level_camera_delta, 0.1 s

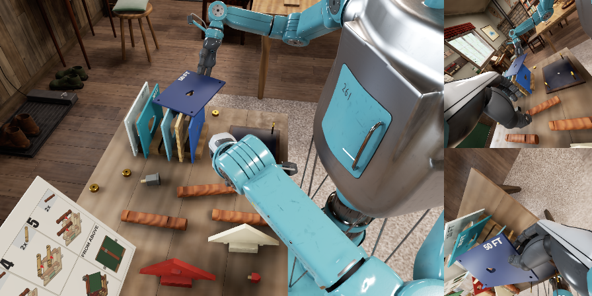R -70 585 910, -25 17 -95, 5 98 17, 14, tips 15 33 124, 21 62 125, 4 61 125. L 8 516 432, -5 98 17, 31 17 -93, 43, tips 15 -18 124, 21 -76 125, 4 -76 125. Base. Camera 748, 0 72 69, 100 -1 0

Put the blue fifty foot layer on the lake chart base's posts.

R498500497500500500498t499500500i500500500m501500500 L500500500500500500499t499500500i500500500m500500500 B500500500
